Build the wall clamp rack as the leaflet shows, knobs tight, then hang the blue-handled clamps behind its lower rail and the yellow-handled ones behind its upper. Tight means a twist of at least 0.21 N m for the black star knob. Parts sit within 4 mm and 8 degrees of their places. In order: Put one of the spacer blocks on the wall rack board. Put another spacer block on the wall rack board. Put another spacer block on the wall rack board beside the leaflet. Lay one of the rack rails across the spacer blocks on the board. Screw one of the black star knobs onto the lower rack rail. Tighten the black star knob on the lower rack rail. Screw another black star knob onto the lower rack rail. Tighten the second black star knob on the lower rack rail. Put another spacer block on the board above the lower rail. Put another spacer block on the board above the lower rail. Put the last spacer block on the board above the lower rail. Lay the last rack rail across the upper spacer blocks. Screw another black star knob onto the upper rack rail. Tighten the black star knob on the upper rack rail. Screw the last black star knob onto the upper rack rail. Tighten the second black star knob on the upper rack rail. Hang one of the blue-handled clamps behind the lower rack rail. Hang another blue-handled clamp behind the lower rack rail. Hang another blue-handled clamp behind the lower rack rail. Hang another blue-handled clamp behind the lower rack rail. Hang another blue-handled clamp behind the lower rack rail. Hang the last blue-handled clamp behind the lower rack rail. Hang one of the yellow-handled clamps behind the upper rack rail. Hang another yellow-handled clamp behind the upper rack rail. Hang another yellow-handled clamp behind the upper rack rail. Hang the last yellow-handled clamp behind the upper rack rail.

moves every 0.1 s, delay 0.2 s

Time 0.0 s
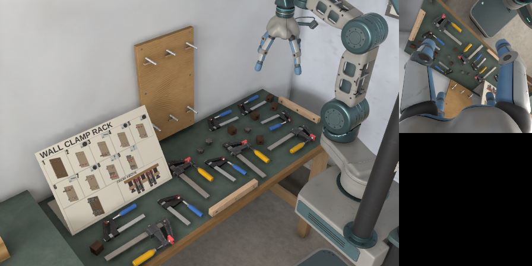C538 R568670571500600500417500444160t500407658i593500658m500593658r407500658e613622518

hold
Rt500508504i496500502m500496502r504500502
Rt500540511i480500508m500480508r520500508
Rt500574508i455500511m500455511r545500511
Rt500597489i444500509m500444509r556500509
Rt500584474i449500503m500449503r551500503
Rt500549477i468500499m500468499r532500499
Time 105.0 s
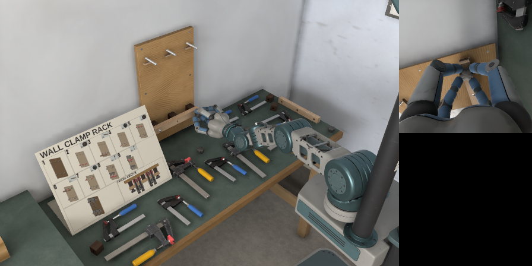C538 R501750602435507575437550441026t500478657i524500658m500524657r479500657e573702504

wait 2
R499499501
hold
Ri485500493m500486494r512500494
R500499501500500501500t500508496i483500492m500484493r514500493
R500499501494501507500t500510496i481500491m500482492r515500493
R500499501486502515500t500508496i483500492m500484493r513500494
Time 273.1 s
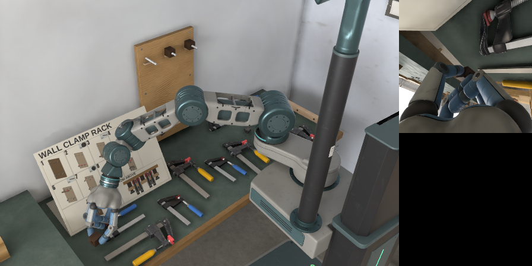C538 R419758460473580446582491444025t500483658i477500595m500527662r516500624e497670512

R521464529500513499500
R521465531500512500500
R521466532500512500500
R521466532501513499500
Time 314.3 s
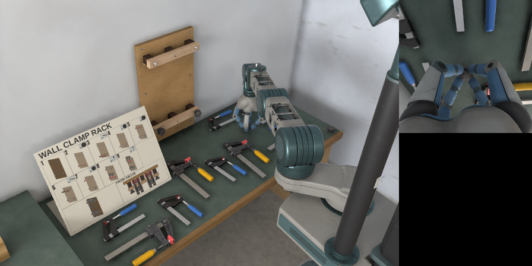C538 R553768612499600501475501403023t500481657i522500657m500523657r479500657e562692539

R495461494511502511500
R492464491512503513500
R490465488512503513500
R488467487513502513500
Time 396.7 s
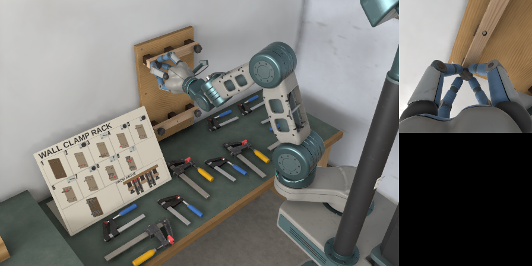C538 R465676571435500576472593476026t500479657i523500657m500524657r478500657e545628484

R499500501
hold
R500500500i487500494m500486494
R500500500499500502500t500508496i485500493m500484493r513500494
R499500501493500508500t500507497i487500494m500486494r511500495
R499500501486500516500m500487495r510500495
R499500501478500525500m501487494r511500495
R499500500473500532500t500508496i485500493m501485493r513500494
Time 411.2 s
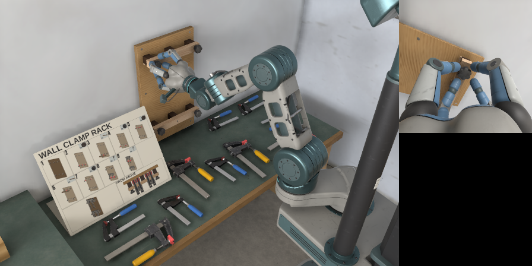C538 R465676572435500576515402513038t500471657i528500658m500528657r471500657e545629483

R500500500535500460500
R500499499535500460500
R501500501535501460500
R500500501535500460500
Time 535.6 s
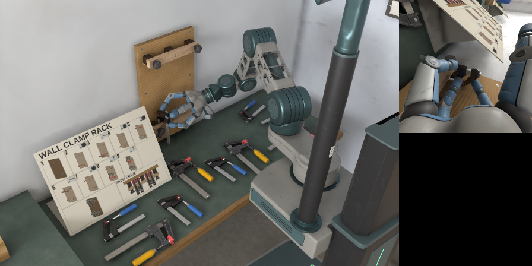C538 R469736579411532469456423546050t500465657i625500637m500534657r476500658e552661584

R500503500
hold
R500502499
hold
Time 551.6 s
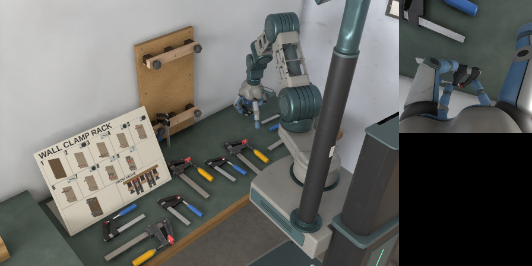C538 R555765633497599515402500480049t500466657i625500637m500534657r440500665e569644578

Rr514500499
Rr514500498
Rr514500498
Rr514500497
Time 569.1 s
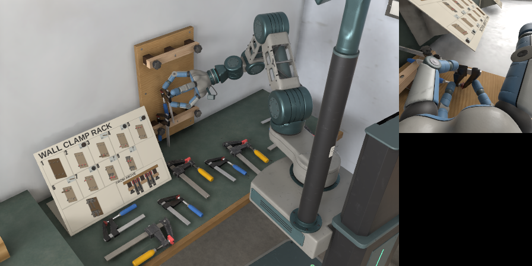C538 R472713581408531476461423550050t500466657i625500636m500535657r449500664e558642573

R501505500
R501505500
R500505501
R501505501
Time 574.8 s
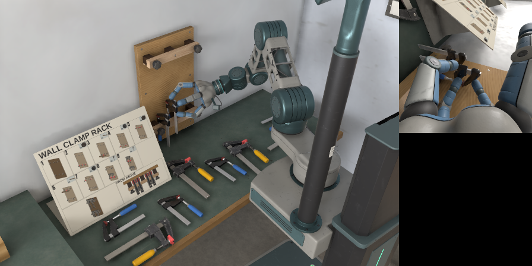C538 R478727586408531475461423551050t500465657i625500636m500534657r475500658e561653583

R498500499
R496500496
R495499495
R494499494
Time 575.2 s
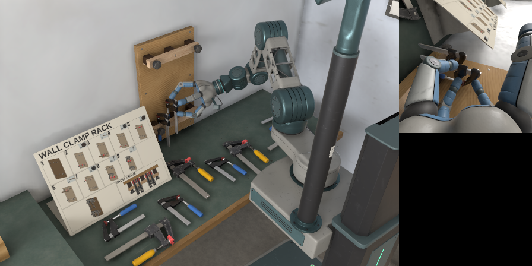C538 R478727586408531476461423550050t500465657i625500636m500534657r475500658e561653583

R494499494
R494500494
R495500495r502500499
R497500497
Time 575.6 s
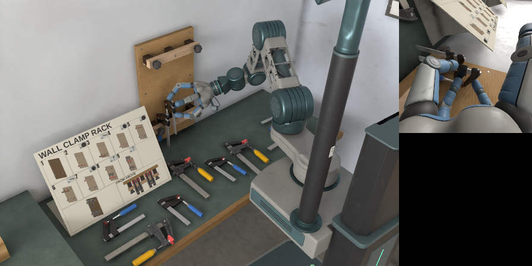C538 R475727584408531476461423550050t500465657i625500636m500534657r475500658e558653581

R499499499r503500498
hold
hold
R500500500
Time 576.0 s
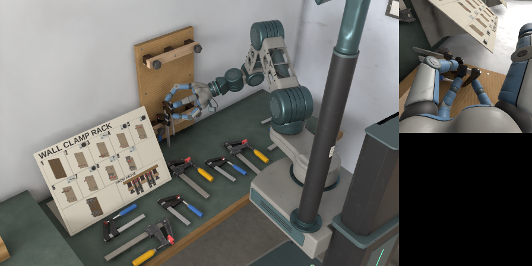C538 R474727583408531476461423550050t500465657i625500636m500534657r477500657e558652581

hold
hold
R500500500500499501500
R500501500499497501500
R499502501499495502500
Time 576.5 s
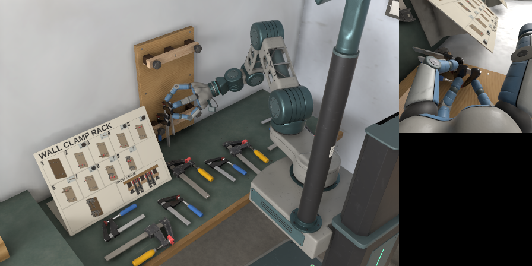C538 R474727583408530475461423550050t500465657i625500636m500534657r478500656e557653581

R499503501499495502500
R499505500499495502500
R499505500500495502500
R499506500500496502500
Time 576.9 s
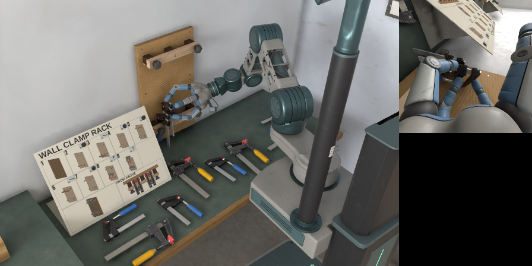C538 R473729583410527467459423548050t500465657i625500636m500534657r478500656e557658584

R500506500499497502500
R500505500
R500505500
R500505500
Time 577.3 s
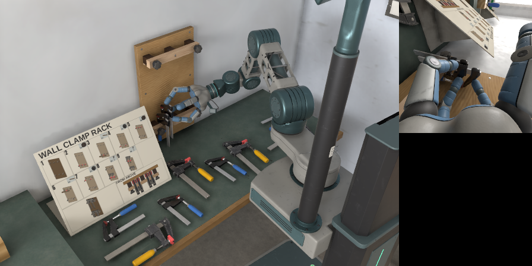C538 R473731583410525464459422547050t500465657i625500636m500534657r478500656e556663587

R500506500
R500506500
R500505500
R501505500
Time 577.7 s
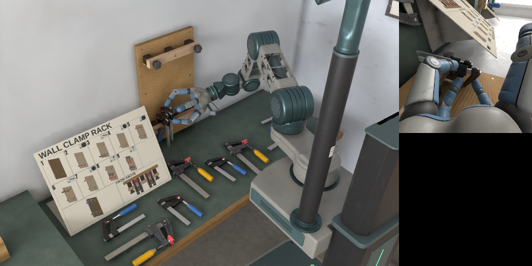C538 R473734583410525464459422547050t500465657i625500636m500534657r478500656e556665587

R501505500
R500505500
R500505500
R500504500
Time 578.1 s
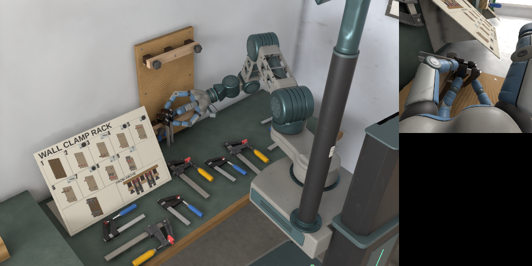C538 R473736583410525464459422547050t500465657i625500636m500534657r478500656e556667588

R500503500
R500503500
R500502500
R501501500
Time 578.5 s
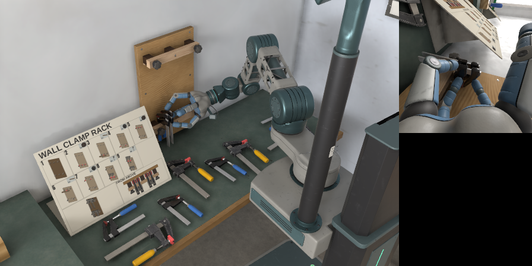C538 R473738583410525464459422547050t500465657i625500636m500534657r478500656e556669589

R501501500
R500502500
hold
R500501500r498500501
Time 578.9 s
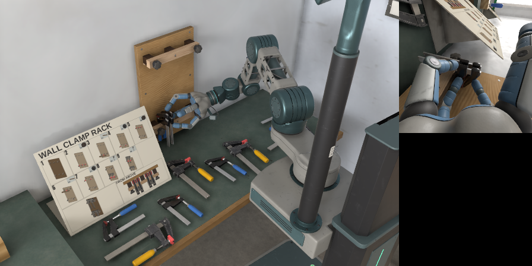C538 R473738583410525464459422547036t500471655i625500636m500526655r478500656e556669589

hold
hold
Rr499500501
hold
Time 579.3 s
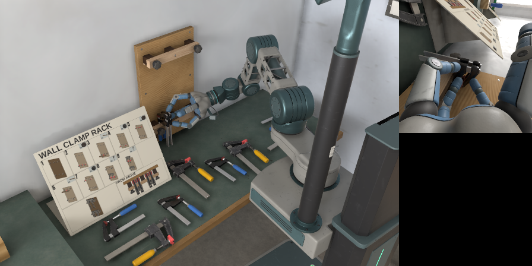C538 R473738583410525464459422547036t500471656i625500636m500527655r476500657e556669589

hold
R500500499t500495499m500497497
Rt500489500m500505499
Rt500489499m500505499
R500501500t500486501m500505499
Rt500492501m500507500
Rt500496501m500509501
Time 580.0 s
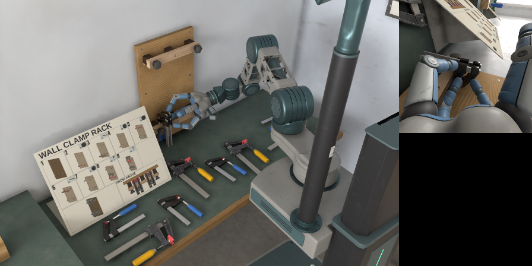C538 R473739583410525464459422547052t500459655i625500636m500530653r476500658e556669589

Rt500499501m500513503
Rt500499501m500509503
hold
Rt500499501m500503502
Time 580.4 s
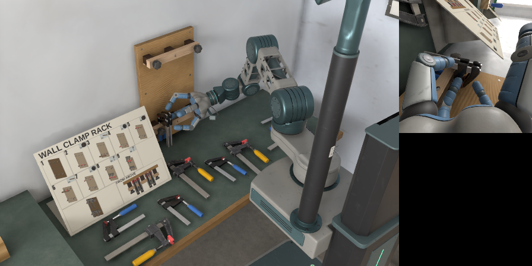C538 R473739583410525464459422547067t500455656i625500636m500540655r476500658e556669589

hold
Rt500499500
R501500500
R505498502
R510495504
R516492506
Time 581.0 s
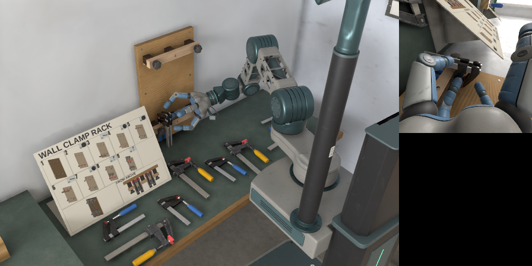C538 R473739583410525464459422547073t500453657i625500636m500545657r476500658e557669589

R520490508
R521489508
R520489508
R516490507
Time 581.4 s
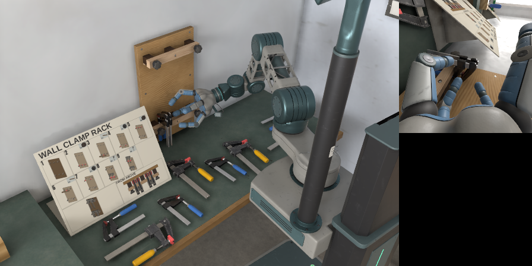C538 R482735586410525464459422547073t500453657i625500636m500545657r476500658e563666590

R512492505
R506496503
R502499501
hold
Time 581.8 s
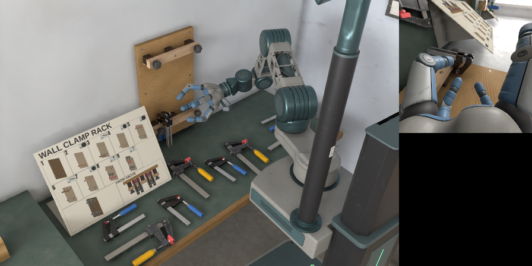C538 R487731588410525464459422547073t500453657i625500636m500545657r476500658e568663590

hold
R508497497502499498500
R518493493503499495500
R528488487505498493500
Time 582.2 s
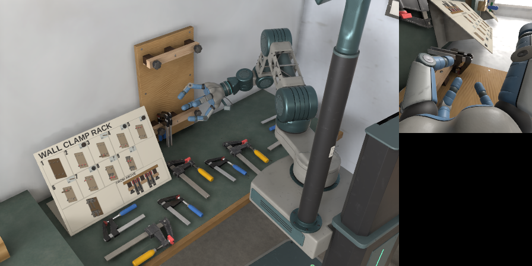C538 R489731587411528464457422546073t500453657i625500636m500545657r476500658e568662589

R533487481507497491500
R530491474509497489500
R524497467510497487500
R517501461510496486500
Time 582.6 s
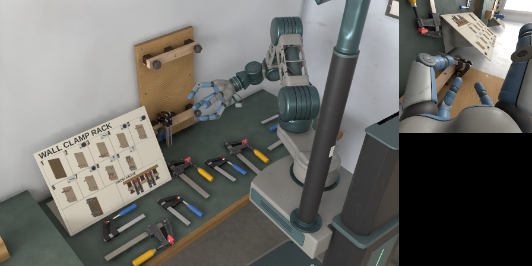C538 R501727580416541465447424538073t500453657i625500636m500545657r476500658e576645580

R512503460509496487500
R507503469507496491500
R503502481504497494500
R501501488502498496500
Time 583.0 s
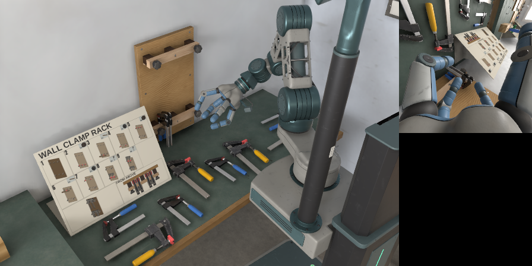C538 R507728565425559468434430526073t500453657i625500636m500545657r476500657e575631563

R500501489502499497500
R500502490502499497500e504495491
R501502489502499496500e511496493
R502500489502499497500e512496491
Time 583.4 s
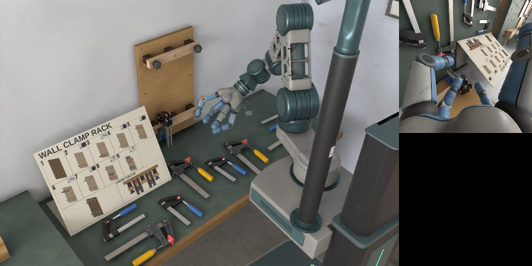C538 R507729560429564469430432522073t500453657i625500636m500545657r476500657e574629558

R502500486503499497500e508495488
R500503481504499495500e508494482
R499504474505498494500e509494476
R499504470506498493500e510494473
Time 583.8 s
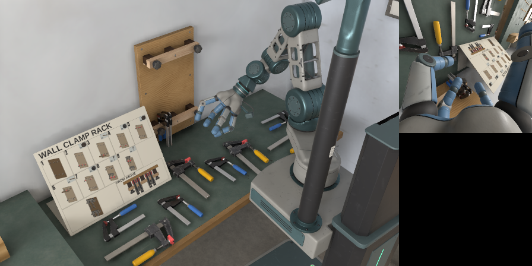C538 R507730554434569471425436518073t500453657i625500636m500545657r476500658e578626552

R496506465507498490500e508494469
R493507460509497488500e503494469
R489508459510496487500e496496473
R485508462510496487500e487498480
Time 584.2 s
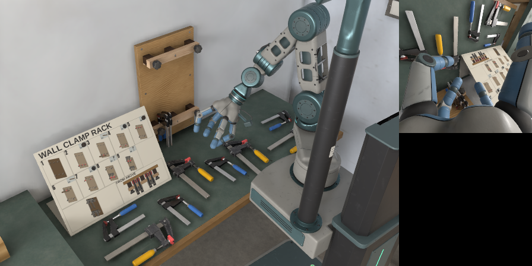C538 R506733540445580477417445510073t500453657i625500636m500545657r476500658e581624540

R480510464509497488500e477501485
R475510465508498490500e468505487
R472511466507498491500e462506485
R471511467507498492500
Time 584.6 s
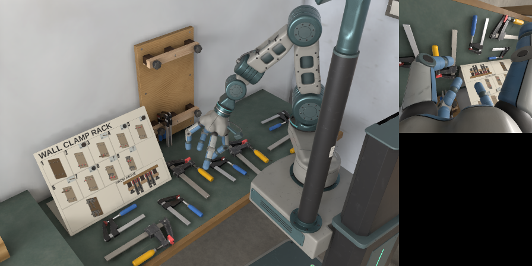C538 R498738524460591486408460500073t500453657i625500636m500545657r476500657e572624533

R469511467507498492500
R470511468506498493500
R470511469506498493500
R468512469506498493500
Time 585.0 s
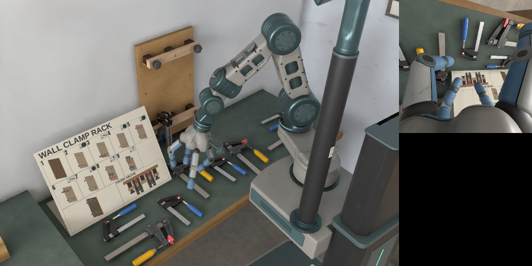C538 R485743511472596494404472494073t500453657i625500636m500545657r476500657e553628525

R467512469506498494500
R467511470505498494500
R466511471505498494500
R465512472506498493500
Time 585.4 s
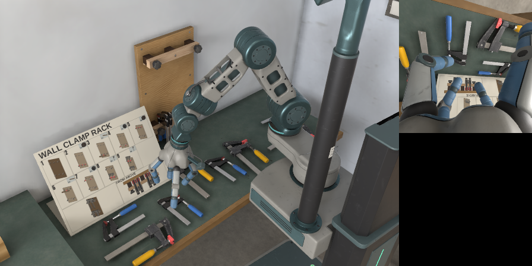C538 R472748498482598501402483489073t500453657i625500636m500545657r476500657e533634513

R465512473506499493500
R465512474505499494500
R464513476504499496500
R464513477503499498500
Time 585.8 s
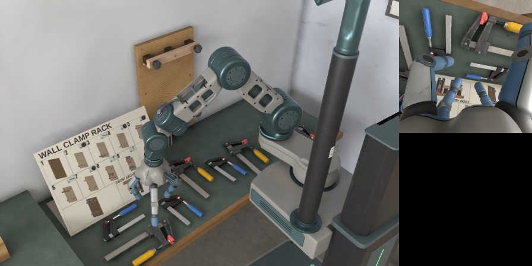C538 R457753487493599509401494486073t500453657i625500636m500545657r476500657e515644500

R463512478502499499500
R463512478501499499500
R463513479501499499500
R463513481502499499500
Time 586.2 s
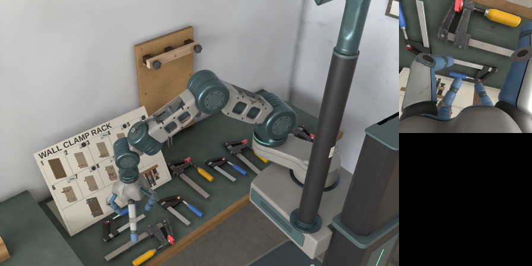C538 R441758478497599512401499485073t500453657i625500636m500545657r476500657e501657489

R468510485
R476508489501500500500
R487504494
hold
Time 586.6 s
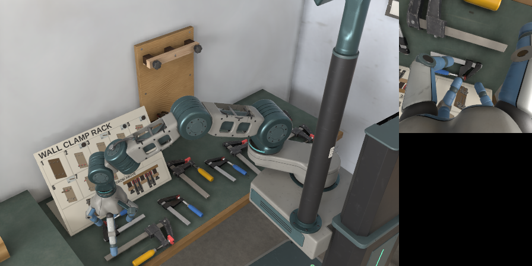C538 R428763471500599514401502484073t500453657i625500636m500545657r476500657e491670480

hold
hold
hold
Rt500506500m500496500r494500499
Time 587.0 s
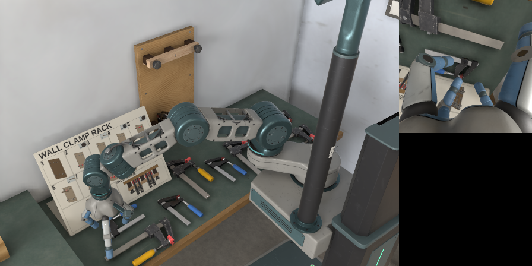C538 R426763470499599514401501484073t500453657i625500636m500545657r476500657e491671479

Rr493500500
Rr487500503
Rr487500503
Rr487500503
Rr487500502
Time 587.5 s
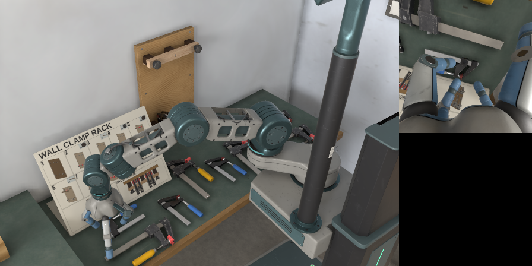C538 R426763470499599514401501484064t500458657i625500636m500541657r464500659e491671479

Rr486500502
Rr486500501
Rr486500500
Rr486500500
